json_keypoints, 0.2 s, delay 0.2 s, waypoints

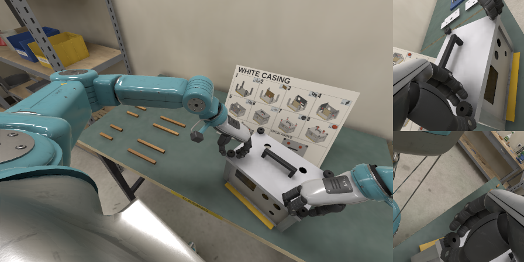R 380 -53 1010, 0 0 -100, -45 89 0, 27, tips 15 25 124, 24 68 125, 6 68 126. L 421 166 1011, 0 1 -100, -60 80 1, 28, tips 15 -25 125, 24 -69 125, 6 -68 125. Base. Head 39 47. Camera 106 50 1442, 54 43 -73, 63 -78 0
{"right": {"points": [380.7, -53.3, 1130.3, 391.1, -74.4, 1010.3, 369.6, -32.1, 1010.4], "thumb": [15.3, 25.5, 124.4], "index": [23.5, 67.8, 124.9], "middle": [6.2, 68.2, 125.6]}, "left": {"points": [421.6, 165.4, 1130.6, 406.7, 185.8, 1010.8, 435.5, 147.2, 1010.3], "thumb": [14.8, -25.2, 124.8], "index": [24.1, -68.5, 125.2], "middle": [6.2, -68.1, 125.4]}, "base": [0.0, 0.0, 0.000], "head": [0.677, 0.812]}

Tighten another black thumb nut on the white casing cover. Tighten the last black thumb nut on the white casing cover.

{"right": {"points": [380.6, -53.4, 1130.3, 399.9, -68.3, 1010.5, 362.3, -39.9, 1010.2], "thumb": [14.6, 25.5, 124.5], "middle": [6.2, 68.1, 125.7]}, "left": {"points": [422.0, 166.9, 1130.6, 400.7, 177.9, 1010.6, 443.2, 156.0, 1010.5], "thumb": [14.7, -25.3, 124.8], "index": [24.0, -67.7, 125.2], "middle": [6.1, -67.8, 125.5]}, "base": [0.1, 0.0, 0.000], "head": [0.676, 0.812]}
